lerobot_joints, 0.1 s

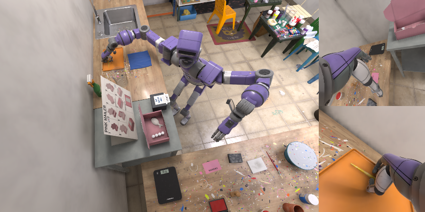R joints 124 103 -96 82 80 -51 17, 393 -679 -2, 1 0 -100, 83 -56 1, 10, tips 17 29 105, 18 64 107, 6 43 74, -10 40 66. L joints 89 125 -44 119 113 -60 3, 339 456 168, 0 0 -100, -100 0 0, 96, tips 15 12 123, 21 -106 124, 4 -106 125, -13 -107 122. Torso joints 359. Base. Camera 776 397 1065, -31 -33 -89, -69 73 -3
{"right_j1.pos": 124.2, "right_j2.pos": 102.6, "right_j3.pos": -95.6, "right_j4.pos": 81.6, "right_j5.pos": 79.9, "right_j6.pos": -50.9, "right_j7.pos": 16.9, "right_grip.pos": 10, "right_thumb_x.pos": 17.0, "right_thumb_y.pos": 28.8, "right_thumb_z.pos": 105.4, "right_index_x.pos": 17.8, "right_index_y.pos": 64.1, "right_index_z.pos": 106.5, "right_middle_x.pos": 6.1, "right_middle_y.pos": 43.4, "right_middle_z.pos": 74.4, "right_ring_x.pos": -10.2, "right_ring_y.pos": 39.8, "right_ring_z.pos": 66.0, "left_j1.pos": 89.3, "left_j2.pos": 125.5, "left_j3.pos": -44.0, "left_j4.pos": 119.4, "left_j5.pos": 113.1, "left_j6.pos": -59.9, "left_j7.pos": 3.3, "left_grip.pos": 100, "left_thumb_x.pos": 15.0, "left_thumb_y.pos": 12.0, "left_thumb_z.pos": 123.1, "left_index_x.pos": 21.1, "left_index_y.pos": -105.6, "left_index_z.pos": 124.2, "left_middle_x.pos": 4.0, "left_middle_y.pos": -106.2, "left_middle_z.pos": 125.3, "left_ring_x.pos": -12.6, "left_ring_y.pos": -106.9, "left_ring_z.pos": 121.5, "t1.pos": 358.9, "forward.pos": 0.0, "left.pos": 0.0, "turn_left.pos": 0.0}

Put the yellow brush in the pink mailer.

{"right_j1.pos": 123.9, "right_j2.pos": 102.3, "right_j3.pos": -96.3, "right_j4.pos": 81.2, "right_j5.pos": 80.2, "right_j6.pos": -50.6, "right_j7.pos": 16.8, "right_grip.pos": 5, "right_thumb_x.pos": 17.1, "right_thumb_y.pos": 32.8, "right_thumb_z.pos": 106.5, "right_index_x.pos": 17.7, "right_index_y.pos": 60.3, "right_index_z.pos": 107.6, "right_middle_x.pos": 6.1, "right_middle_y.pos": 43.8, "right_middle_z.pos": 74.3, "right_ring_x.pos": -10.3, "right_ring_y.pos": 39.7, "right_ring_z.pos": 66.0, "left_j1.pos": 89.1, "left_j2.pos": 125.4, "left_j3.pos": -43.7, "left_j4.pos": 119.5, "left_j5.pos": 113.0, "left_j6.pos": -60.0, "left_j7.pos": 3.6, "left_grip.pos": 100, "left_thumb_x.pos": 15.0, "left_thumb_y.pos": 12.0, "left_thumb_z.pos": 123.1, "left_index_x.pos": 21.1, "left_index_y.pos": -105.6, "left_index_z.pos": 124.2, "left_middle_x.pos": 4.0, "left_middle_y.pos": -106.2, "left_middle_z.pos": 125.3, "left_ring_x.pos": -12.6, "left_ring_y.pos": -106.9, "left_ring_z.pos": 121.5, "t1.pos": 358.7, "forward.pos": 0.1, "left.pos": 0.0, "turn_left.pos": 0.0}
